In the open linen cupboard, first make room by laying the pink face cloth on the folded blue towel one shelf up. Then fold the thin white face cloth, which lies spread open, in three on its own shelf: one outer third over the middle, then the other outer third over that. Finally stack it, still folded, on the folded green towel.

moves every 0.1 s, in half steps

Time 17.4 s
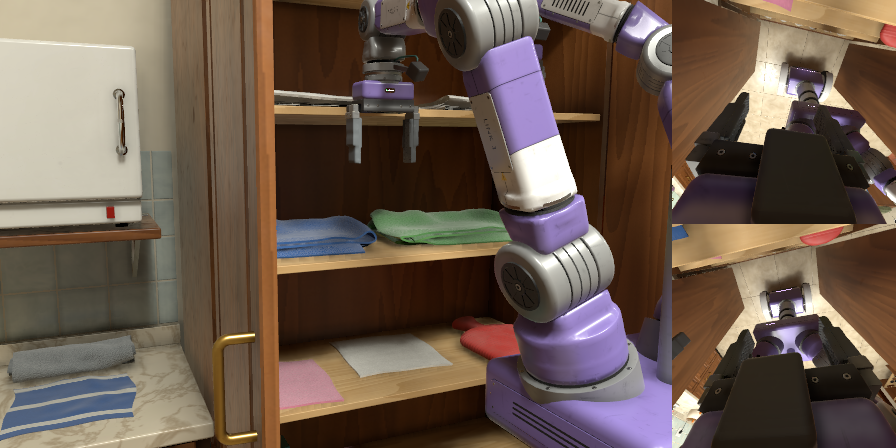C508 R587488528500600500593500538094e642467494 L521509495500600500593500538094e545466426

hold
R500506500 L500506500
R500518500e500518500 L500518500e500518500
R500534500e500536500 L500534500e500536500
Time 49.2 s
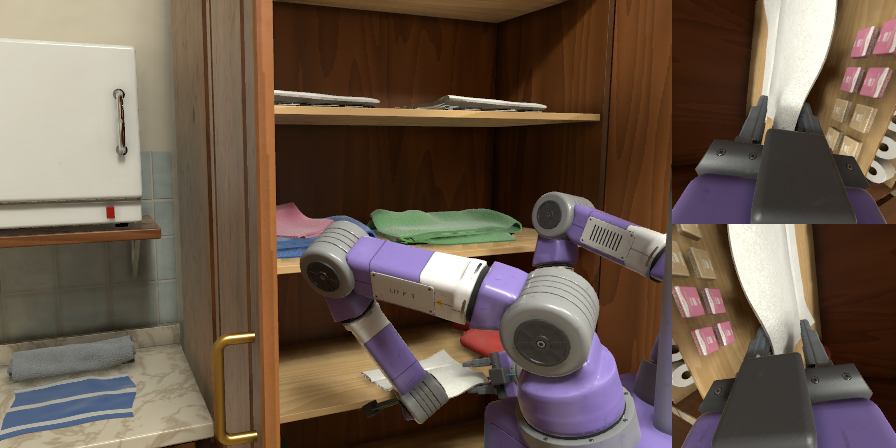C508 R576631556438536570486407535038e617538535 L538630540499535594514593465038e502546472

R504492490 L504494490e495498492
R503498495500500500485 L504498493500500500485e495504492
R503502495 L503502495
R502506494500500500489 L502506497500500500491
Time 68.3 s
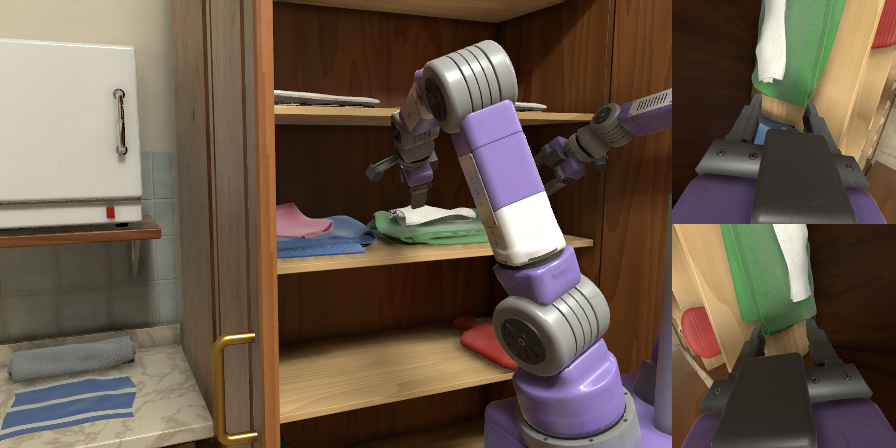C508 R615526582443560556476423559060e675483480 L544526553511558580524577441060e544483432

R522492447490498496500 L522490447
R508498484 L508498484497502498500
L500504504
hold
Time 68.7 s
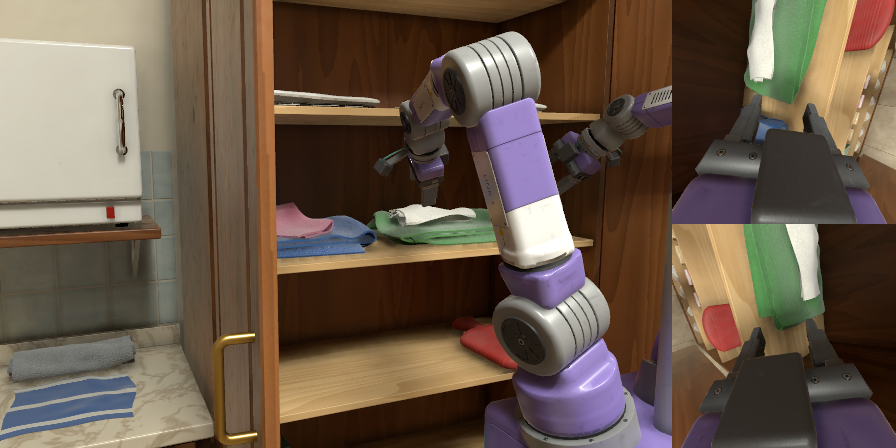C508 R617525576443563553475426562060e676483474 L547525547512561578525574438060e547483426

hold
hold
hold
hold
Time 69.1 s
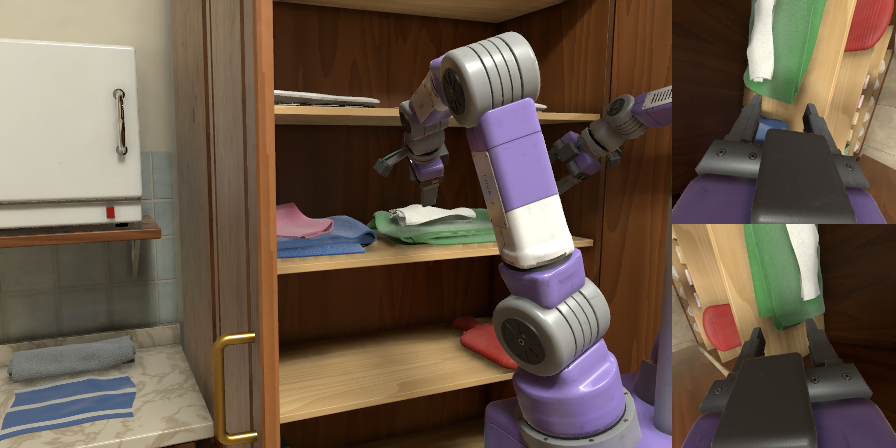C508 R617525575443563553475426562060e676483474 L547525547512561578525574438060e547483426

hold
hold
hold
hold
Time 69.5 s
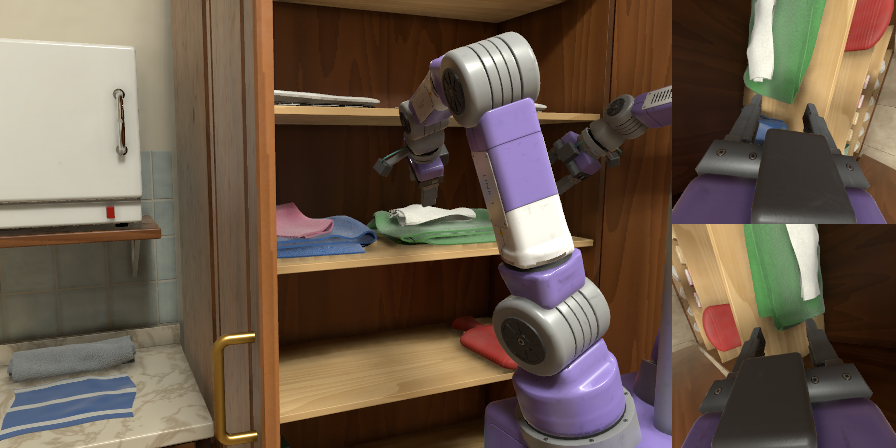C508 R618525575443563553475426562060e676483474 L547525547512561578525574438060e547483427

hold
hold
hold
hold
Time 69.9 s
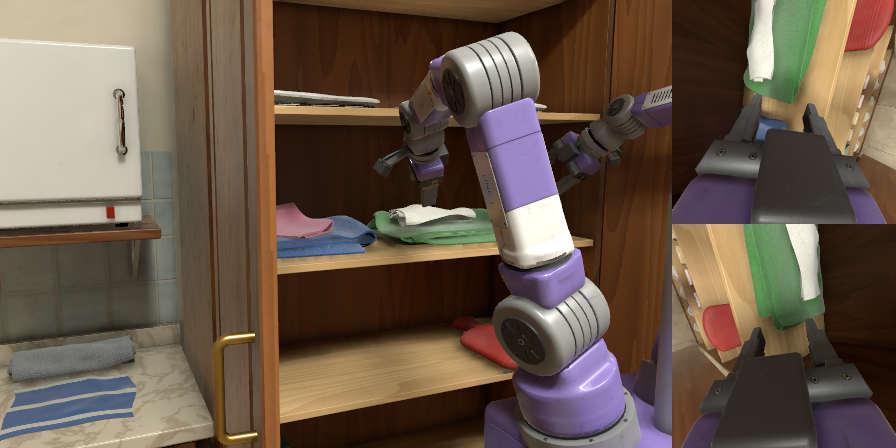C508 R618525575443563553475426562060e676483474 L547525547512561578525574438060e547483427

done
